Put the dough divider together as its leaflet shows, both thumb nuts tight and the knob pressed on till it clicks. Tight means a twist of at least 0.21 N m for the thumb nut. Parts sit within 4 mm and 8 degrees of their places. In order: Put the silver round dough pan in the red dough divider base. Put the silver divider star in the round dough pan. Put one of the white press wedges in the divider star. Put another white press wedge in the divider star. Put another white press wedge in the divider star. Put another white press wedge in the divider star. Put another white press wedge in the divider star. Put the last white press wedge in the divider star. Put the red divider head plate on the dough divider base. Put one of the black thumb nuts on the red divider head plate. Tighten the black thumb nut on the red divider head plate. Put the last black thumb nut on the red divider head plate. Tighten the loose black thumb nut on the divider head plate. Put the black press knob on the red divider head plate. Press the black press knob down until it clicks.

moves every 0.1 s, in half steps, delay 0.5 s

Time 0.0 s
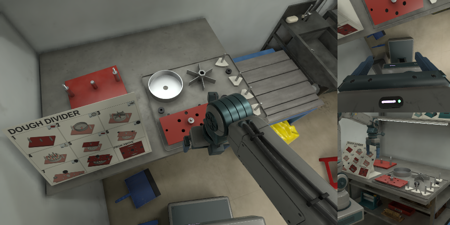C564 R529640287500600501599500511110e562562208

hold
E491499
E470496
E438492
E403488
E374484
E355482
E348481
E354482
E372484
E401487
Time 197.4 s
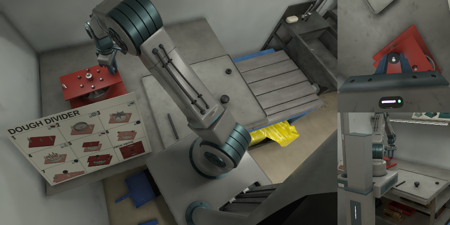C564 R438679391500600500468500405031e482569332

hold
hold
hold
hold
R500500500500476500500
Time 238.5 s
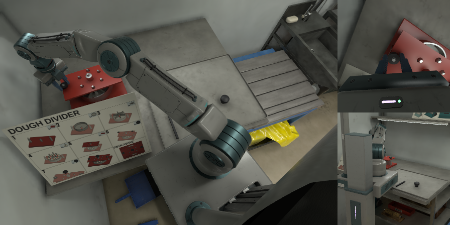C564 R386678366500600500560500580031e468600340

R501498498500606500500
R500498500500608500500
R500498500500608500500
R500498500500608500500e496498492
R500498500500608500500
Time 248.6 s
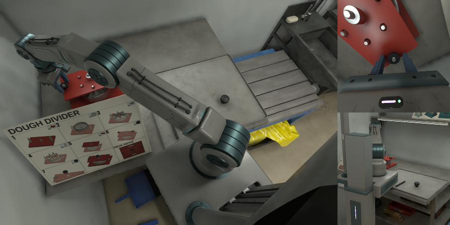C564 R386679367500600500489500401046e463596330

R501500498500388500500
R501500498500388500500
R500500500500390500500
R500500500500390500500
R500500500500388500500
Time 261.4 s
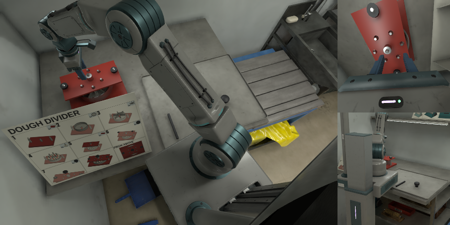C564 R418663375500600500525500403049e487566334

R602498533500470500500
R601498535500470500503
R605500533500468497500
R610502526500468497500
R611506522500468500500
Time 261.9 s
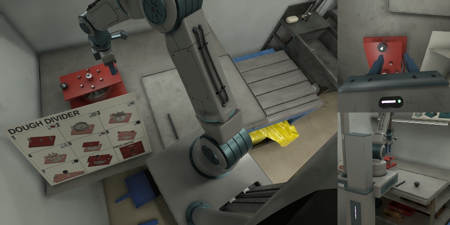C564 R446664382500600500550500414053e505556337

R613510519500470500500
R615512513500470500500
R613512502498470499500e564484495
R610510492500470500500e563484489
R611510485500470500503e557484483
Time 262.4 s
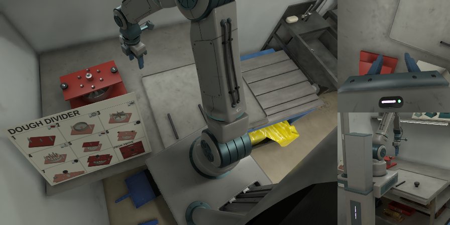C564 R473664389500600500572500431056e521550338

R608510475501472498500e552482474
R605510466500474497500
R606514461498474499500
R607518460500474500500
R607520460500474500500
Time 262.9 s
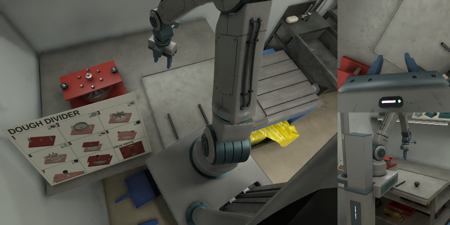C564 R498667389500600500587500450056e533547337

R605516458500474500500
R608514458498474499500
R611512458500474497500
R609512456501474498500
R608512455500474500500
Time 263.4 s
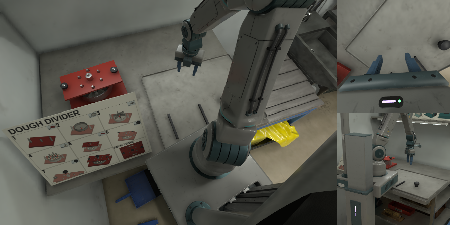C564 R528671379500600501597500474059e548542328

R605516456500474500500
R600522459498476499500
R574534470498482499500
R547546483498488499500
R520552493
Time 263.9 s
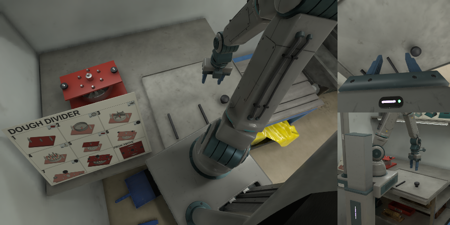C564 R553674369500600501600500495059e557541322

R506548499501498498500
R499540502
R497532500
R498522499
R500514497
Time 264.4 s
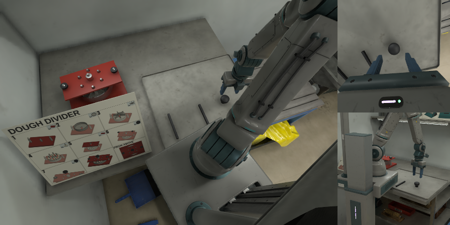C564 R572684361500600500599500511059e570545324

hold
hold
hold
R499502502
R499508502500500500497
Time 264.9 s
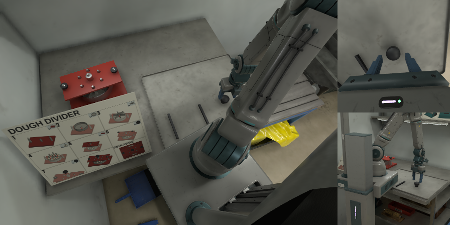C564 R572691361500600501599500511059e570548331

R499514502500500500497
R500518503
R499520502
R498522503
R498518503
R499514502
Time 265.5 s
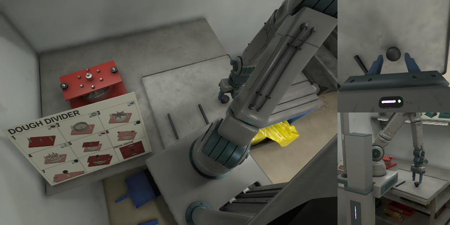C564 R572692361500600501599500511056e570549333

R500508500
R500504500
R499502502
hold
hold
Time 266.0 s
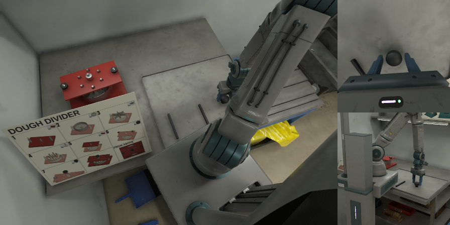C564 R572698362500600501599500511056e570553339

R501500498500500500460
R501500498500500500460
R500500500500500500460
hold
hold
R498500499500500500490
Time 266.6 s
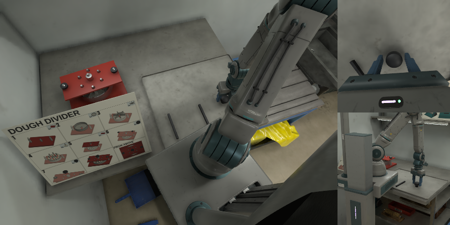C564 R572698362500600501599500511056e570554340

R500500500500500500490
R500500500500500500490
hold
hold
hold
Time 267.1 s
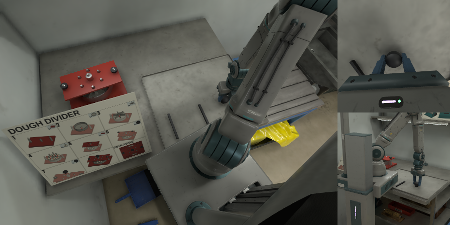C564 R572698362500600501599500511041e570554340

hold
R500480500
R500458500e513472452
R502436501e512460430
R499428504e500460426
R470430513499498502500
R437440518499496502500
R411458523500494500500
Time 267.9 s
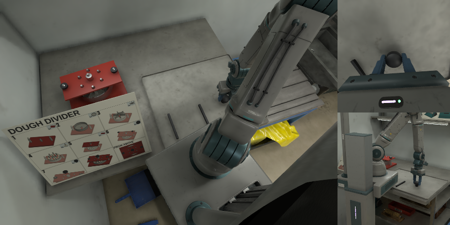C564 R571695362500600501599499511041e570551336

R399472525500494500500
R395478527500494500500
R397480526499494502500
R396478523499494502500
R396478523502494501500
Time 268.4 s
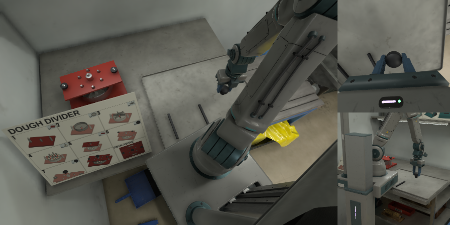C564 R561679365500600501599499513041e564542323

R396478523502494501500
R393478523500494500500
R393480528499494502500
R393480530500494500500
R397480528500494500500e470514530
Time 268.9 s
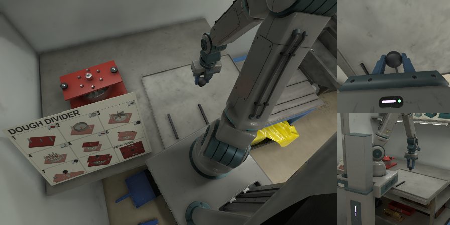C564 R537674371500600500598500518041e554541325

R398478524500492500500
R396480523500494503500
R395482522500494503500
R394484519500494500500
R397484518500494500500
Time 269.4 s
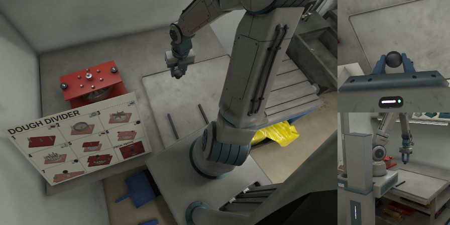C564 R511668378501600500597499523041e544543329

R399484512502494501500
R399486505502494501500
R398490497500494500500
R398494494500496500500
R400496494500496500500e451532523
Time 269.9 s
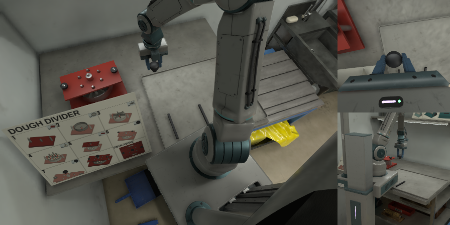C564 R482663384501600500596499529041e532548339

R406496493502496501500
R406498490500496503500
R404500489500496500500
R403498486500496500500
R406494486500494500500
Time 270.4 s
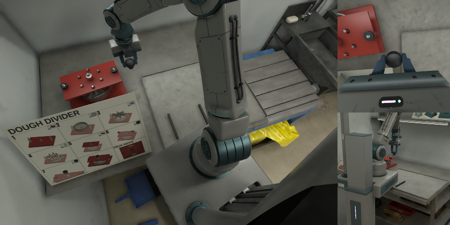C564 R456661384501600500594499533041e519555344

R407496484
R406502485502496501500
R411510489502496501500
R426510493
R458512496499498502500
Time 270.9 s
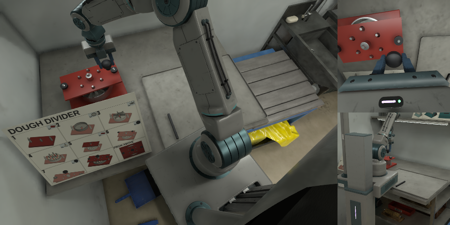C564 R432660381501600500593499537041e504564347

R484514498
R498516499
R500514500
R500510500
R502504501
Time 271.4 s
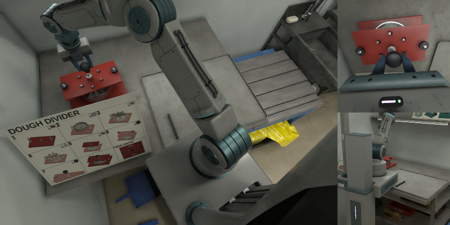C564 R412662378500600500592499540041e489575347

hold
hold
R500500500
hold
hold
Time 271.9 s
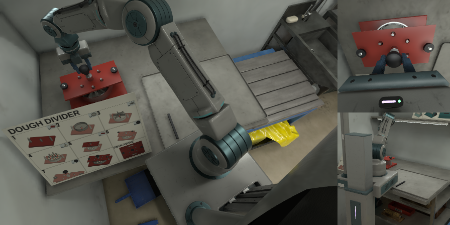C564 R412665378500600500592500540041e489576347

hold
R503502500
hold
R500504500
hold
R498504499
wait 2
R503500500
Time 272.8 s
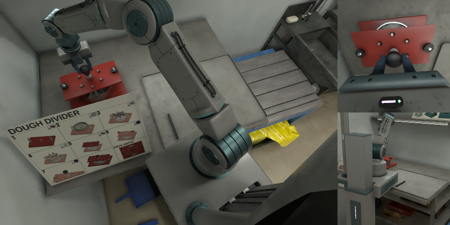C564 R412666378500600500592500540041e489576347

hold
hold
hold
hold
hold
R500500500
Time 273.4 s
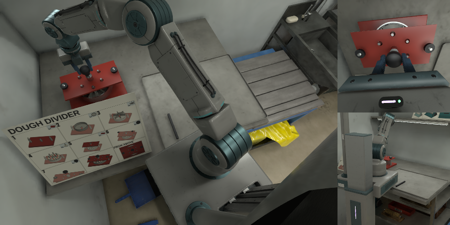C564 R412666378500600500592500540041e489577347

R500502500
hold
R500504500
hold
R500504500
R500504500
R501506498
R500508500
R500506500
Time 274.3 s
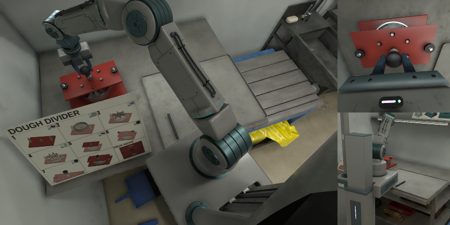C564 R412667378500600500592500540041e489577347

R500506500e502506507
R502506501
R500508500
hold
R500504497
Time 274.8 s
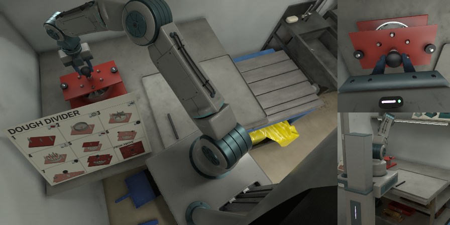C564 R412668378500600500592500540041e488577348

hold
hold
R500504497
R501506498
R501508498
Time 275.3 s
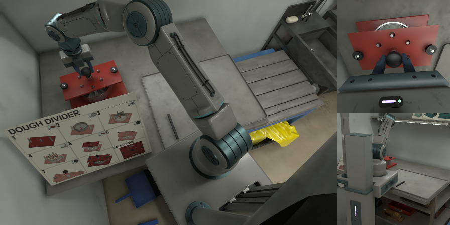C564 R412670378500600501592500540041e488578348

R501510498
R501514498
R501516498
R501518498
R501520498
R501522498
R501524498
R501526498
R501528498
R500530500
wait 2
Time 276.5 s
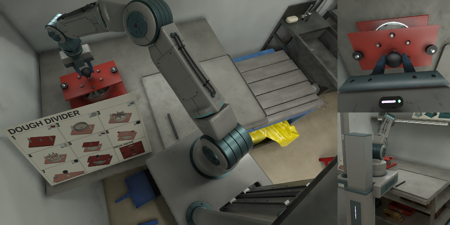C564 R412670378499600501592500540041e488578348

hold
R500522500
R501520498
R500518497
R500514497
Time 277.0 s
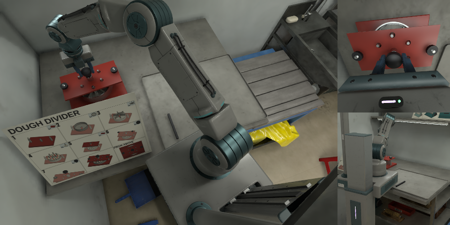C564 R412670378499600501592501540041e488579349

R500510497
R500508497
R500504497
R501502498
R501498498
R501496498
R500494500
R500492500
hold
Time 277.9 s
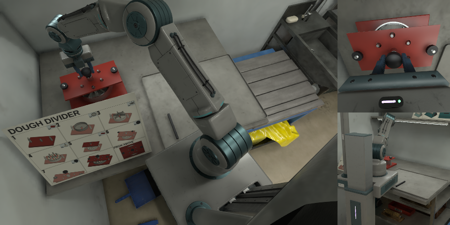C564 R412670378499600500592500540041e489578348

R501490498
hold
hold
hold
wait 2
R498498499
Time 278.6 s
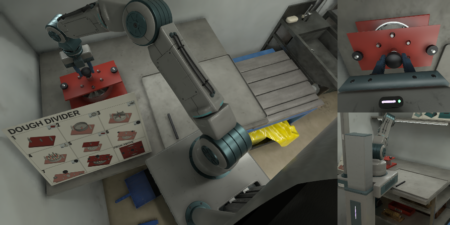C564 R412669378500600500592500540041e489578348

R500494497
R500488497
R501486498
R500484500
R500484503
R499486502
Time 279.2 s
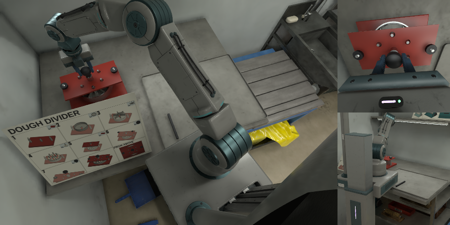C564 R412669378500600500592500540041e489578348

R500488500
R500492500
R502494501
hold
hold
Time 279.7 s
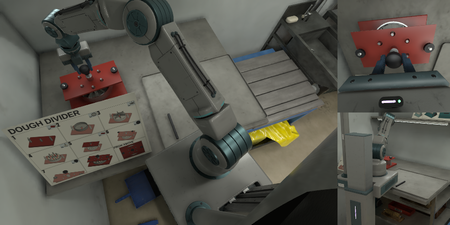C564 R412665378500600500592500540041e489576347

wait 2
R498502499
R500506500
R500508500
R502508501
R500508500
R500508500
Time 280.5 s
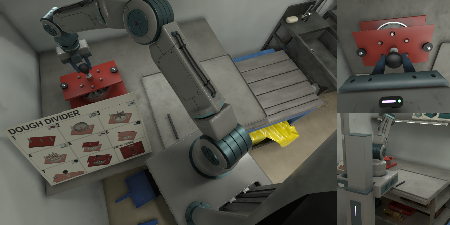C564 R412664378500600500592500540041e489576347

R500506500
R502504501
R503502500
hold
hold
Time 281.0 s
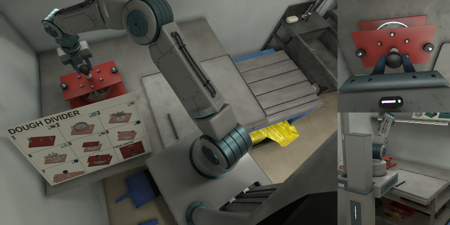C564 R412666378500600500592500540041e489577348

R500500500
hold
hold
hold
R500500500
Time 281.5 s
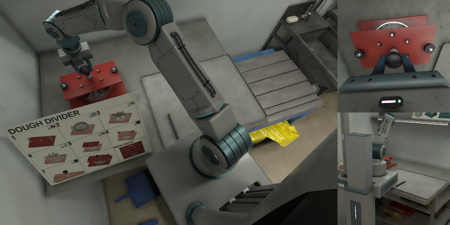C564 R412667378500600500592500540041e489577348

R500502500
hold
R500502500
R500502500
R500504500
R500504500
R500506500
R502506501
R502506501
R500506500
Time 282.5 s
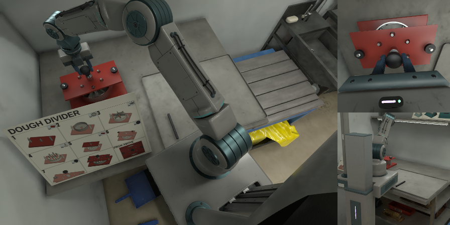C564 R412668378500600500592500540041e489577348

R500506500
R500506500
R500506500
R500506500
R500504500
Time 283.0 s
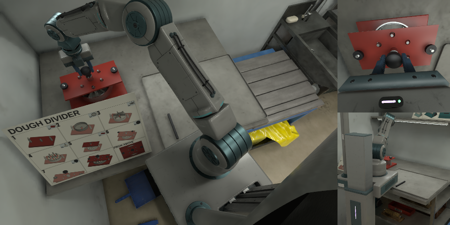C564 R412669379500600500592500540041e489578348

R500506500
R498506499
R498506499
hold
hold
R500502500501500498516
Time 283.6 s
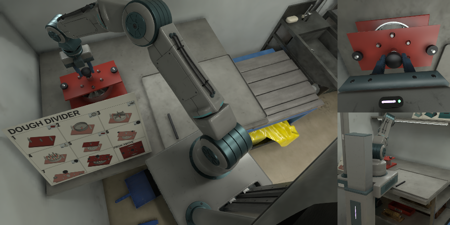C564 R412670378500600500592500540041e488579348

R500500500
hold
hold
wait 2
R500494500
R500488500
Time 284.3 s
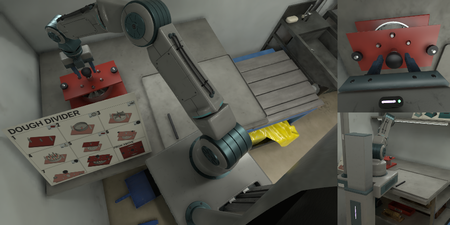C564 R412671378500600501592499540057e488579348

R498480499
R500478497
R501474498
R504474498
R502476497e510492503
R500482497e508496503
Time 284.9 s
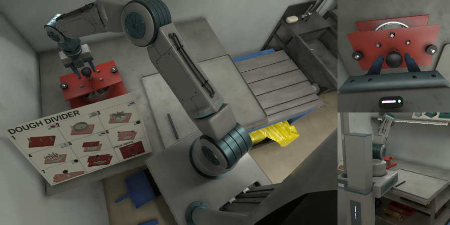C564 R412669378500600501592499540057e488578347

R500488500e504496501
R500492500
hold
hold
hold
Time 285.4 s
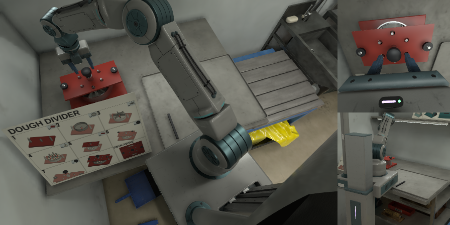C564 R412663378500600501592499540057e489575347

R500500500500500500460
R500500500500500500460
R500500500500500500461
hold
hold
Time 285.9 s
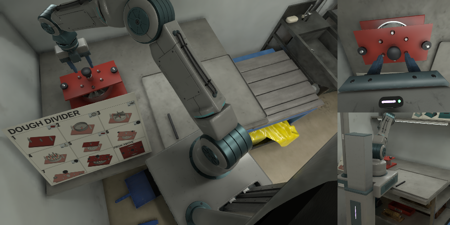C564 R412662378500600501592499540057e490575347

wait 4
R502504501
R502508501
R502510501
R500510500
R498508499
R498510499
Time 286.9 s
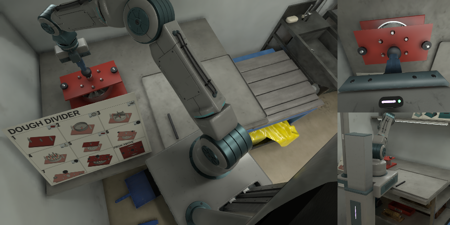C564 R412662378500600501592499540000e490575347

R499510502
R499514502
R499518502
R499522502
R499526502
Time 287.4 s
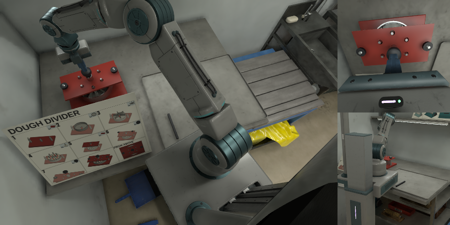C564 R412664378500600501592499540000e489576347

R500530500
R500534500
R500538500
R502542501
R502544501498500499500
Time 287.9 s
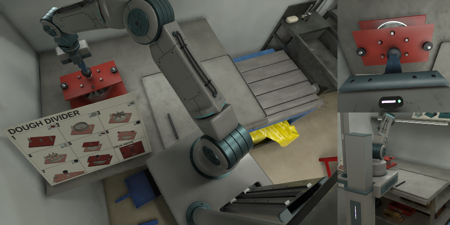C564 R412664378500600501592500540000e489576347

R499548502
hold
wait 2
R499550502
R500552503
R499554502
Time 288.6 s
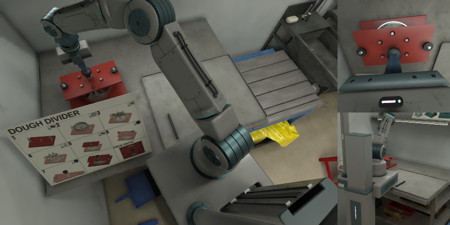C564 R412664378499600501592500540000e489576347

R499556502
R499558502
R499562502
R499564502
R499566502
R498568503
R492508504498500499514
R492508504498500499505
R494508505
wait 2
R506500499500500500540
